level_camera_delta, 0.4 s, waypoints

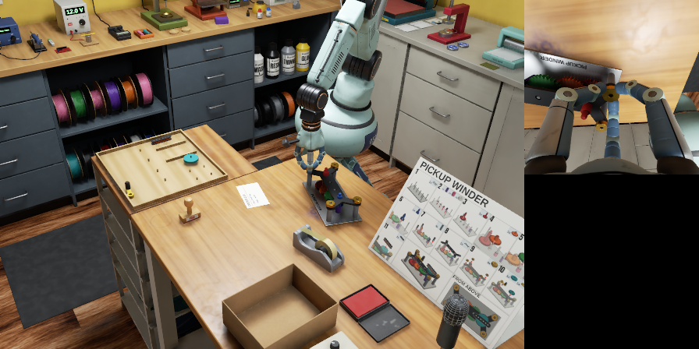R 163 942 1435, 2 100 0, 6 0 100, 18, tips 0 -17 146, 14 6 145, -15 12 146. Base. Camera 1824, 0 56 83, 100 -1 0

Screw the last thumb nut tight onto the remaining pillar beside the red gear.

R501500500500500500502t500497500i501503500m498502500 B500500500
